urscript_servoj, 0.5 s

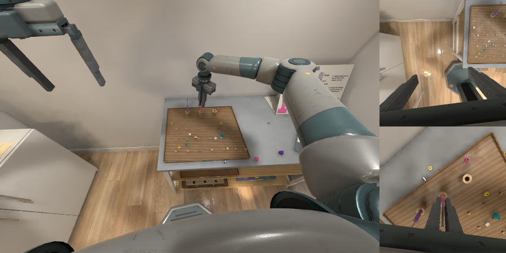R joints 86 30 -95 80 -92 83 -79, 702 -194 919, 0 0 -100, -79 -62 0, 10. L joints 114 47 -80 110 -64 109 -111, 504 251 1249, 0 0 -100, 0 -100 0, 128. Torso joints 739. Base. Camera 131 -13 1457, 61 -11 -79, -18 -98 0
servoj([1.4997, 0.5272, -1.6509, 1.3876, -1.6137, 1.4449, -1.3724]) # right
rq_move(234) # right
servoj([1.9831, 0.8214, -1.3941, 1.9184, -1.1244, 1.9069, -1.9424]) # left
rq_move(0) # left
set_torso([0.739])
set_base([0.000, 0.000, 0.0000])

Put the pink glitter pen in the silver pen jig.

servoj([1.5446, 0.5331, -1.6315, 1.4007, -1.5826, 1.4946, -1.3698]) # right
rq_move(254) # right
set_base([0.000, 0.000, 0.0001])
